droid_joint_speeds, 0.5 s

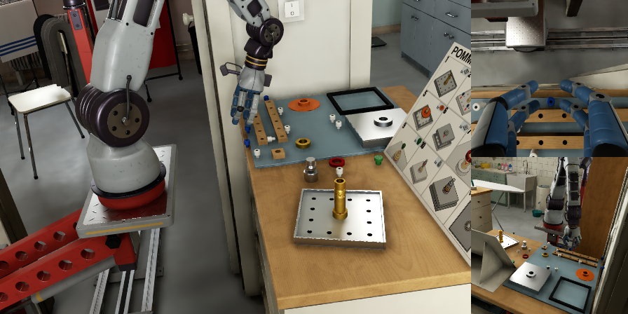R joints -34 24 123 14 51 -67, 573 246 61, -34 -1 -94, -1 100 -1, 34, tips 18 -25 147, 18 25 147, -18 25 147, -18 -25 147. Torso joints 403. Base. Camera 519 -952 600, 2 87 -48, 99 -8 -11

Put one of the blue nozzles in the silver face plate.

[0.00, 0.09, 0.01, 0.04, -0.09, -0.05, 0.83, 0.000, 0.014, 0.000, 0.000, -0.011, 0.000, 0.000, -0.011, 0.000, 0.000, 0.011, 0.000, 0.000, 0.000, 0.000, 0.000]
